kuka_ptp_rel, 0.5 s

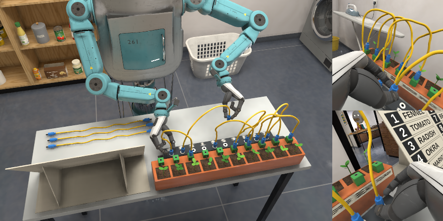R joints 43 1 -79 76 -27 -86 160, 543 28 52, 73 38 -57, 47 -88 1, 13, tips 15 27 125, 16 67 125, 6 43 74. L joints 39 69 -72 126 -15 -64 163, 488 295 130, 69 -44 -58, -55 -83 -2, 3, tips 14 -34 124, 16 -58 124, 7 -46 62. Torso joints 332. Base. Camera 1203 -108 987, -68 13 -72, 20 98 -1

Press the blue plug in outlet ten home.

R: PTP_REL {A1 0.51, A2 -1.24, A3 0.62, A4 -2.24, A5 0.58, A6 1.25, A7 -0.19}
R: GRIP(11.2)
R: SET_thumb({thumb_x -0.2, thumb_y 2.0, thumb_z -0.1})
L: GRIP(0.0)
